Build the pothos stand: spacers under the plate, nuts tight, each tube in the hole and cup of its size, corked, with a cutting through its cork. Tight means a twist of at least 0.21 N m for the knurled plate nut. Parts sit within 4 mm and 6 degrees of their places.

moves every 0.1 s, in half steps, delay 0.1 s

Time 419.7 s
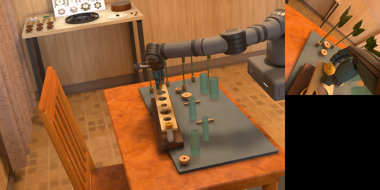C526 R499686653500600500523500597046t513510605i517571605m503568605e570629604

hold
R498498500500498500500
R498498500500492500500
R498498500500482500500
R500498502500468500500
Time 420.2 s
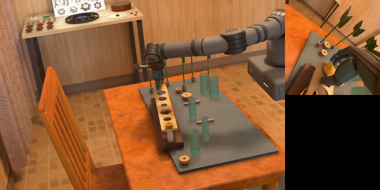C526 R498685653500600501522500598048t513509605i517570606m503570605e570628604

R500498502500456500500
R502498502500444500500e530486455
R502498502500438500500e532482457
R502496502500434500500
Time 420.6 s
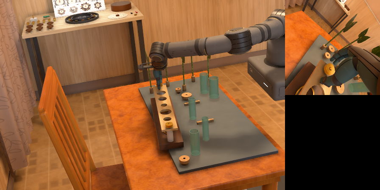C526 R498685653500600500498500600048t513509605i517570606m503570605e574626598

R500496502500432500500
R500498502502432500500
R500498502502432500500
R502500500500434500500
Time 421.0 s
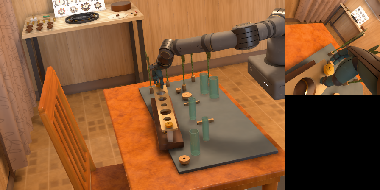C526 R499685653500600500459500591048t513509605i517570606m503570605e578620593

R502500500500434500500e501410533
R502500502500436500500e495402554
R501500504500438500500e489398578
R501498504500442500500e488398600
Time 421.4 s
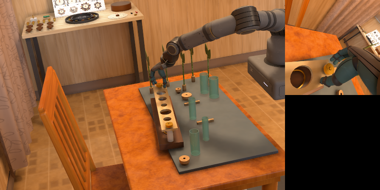C526 R499685652500600500427500568048t513509605i517570606m503570605e579605597

R500498502500444500500e492406620
R500496500500446500500e496420631
R500496500500446500500e500438629
R500494502500442500500e501460606
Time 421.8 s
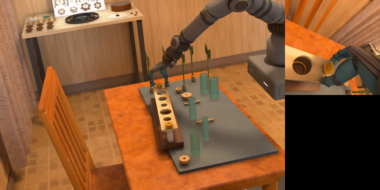C526 R499686653500600500408500540048t513509605i517570606m503570605e577589616

R500496502500440500500e499482576
R500498502500436500500
R498500500500434500500t500501500i500499500m500499500
R500500500498432500500
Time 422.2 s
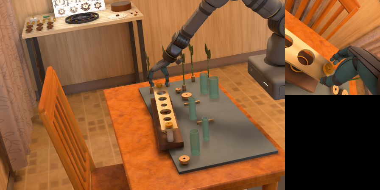C526 R499685653500600500400500507048t513509605i517570606m503570605e577584631

R500500500498432498500t500502500i501500500
R502502502498432498500t500506500i500498500m500498500
R502504502500432500500t500502500m500497500
R500504502500432500500i500499500m500499500
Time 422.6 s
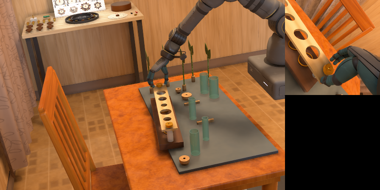C526 R499685653500600500406500467045t513512605i518569606m503569605e575586637

R498502502500436500500t500505499i500496499m500497499
R498502502500444498500t500500499i500499500m500499500
R500502500500456500500t500504500i500497500m500498500
R500500500498468500500t500499500m500498500
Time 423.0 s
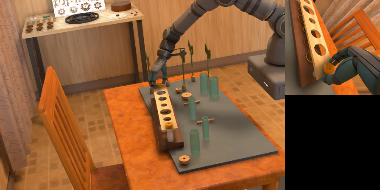C526 R499685653500600500426500433038t513515604i518566605m503566605e571592642

R500500500498480500500t500503500m500499500
Rt500499500m500499500
hold
hold
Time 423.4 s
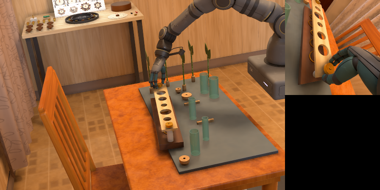C526 R499685653500600499437500423036t513516604i518564605m503565605e570595644

R502500498
hold
hold
hold
hold
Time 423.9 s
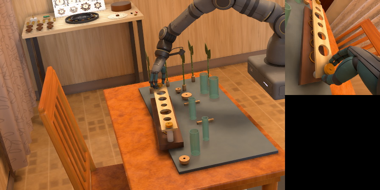C526 R499686653500600499437499423037t513515604i518564605m503564605e570595644

Rt500505500i500495500m500495500
hold
Ri500495500m500495500
Rt500504500i500495500m500495500
Ri500495500m500495500
